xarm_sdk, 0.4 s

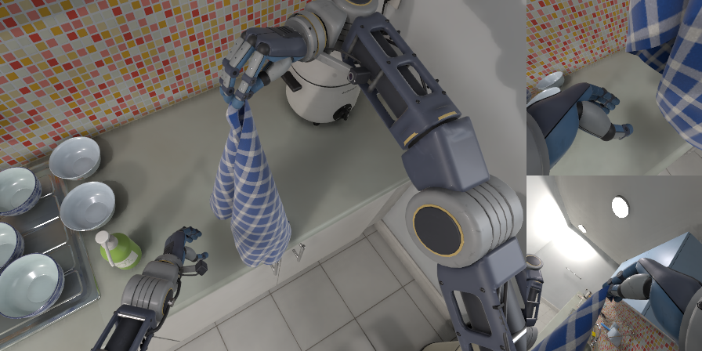R 771 -10 1437, -23 82 -53, -1 54 84, 0, tips 11 38 105, 18 40 105, 3 41 105, -10 39 103. L 787 122 979, -3 -53 -85, -100 6 0, 40, tips 12 -13 104, 18 -65 105, 4 -65 105, -11 -66 102. Camera 503 102 1759, 42 -23 -88, -49 -87 0
right.set_servo_cartesian([771.2, -9.7, 1437.1, 122.0, -6.3, -168.5])
right.set_gripper_position(0)
right.move_thumb(10.7, 38.1, 104.7)
right.move_index(18.1, 40.4, 104.9)
right.move_middle(2.8, 40.8, 105.5)
right.move_ring(-10.5, 38.6, 102.6)
left.set_servo_cartesian([786.6, 121.6, 978.9, 179.9, -32.3, -93.5])
left.set_gripper_position(421)
left.move_thumb(12.4, -12.9, 104.2)
left.move_index(17.5, -65.5, 105.3)
left.move_middle(3.5, -65.5, 104.9)
left.move_ring(-10.8, -65.6, 102.2)

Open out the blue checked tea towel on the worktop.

right.set_servo_cartesian([771.1, -8.5, 1437.2, 121.9, -6.3, -168.4])
right.move_thumb(20.0, 80.6, 76.0)
right.move_index(14.0, 15.1, 88.9)
right.move_middle(4.6, 27.8, 97.5)
right.move_ring(-10.4, 38.9, 102.6)
left.set_servo_cartesian([784.9, 146.2, 984.9, 180.5, -34.9, -100.4])
left.set_gripper_position(418)
left.move_thumb(12.2, -12.5, 104.2)
left.move_index(17.7, -65.9, 105.6)
left.move_middle(3.5, -65.4, 105.0)
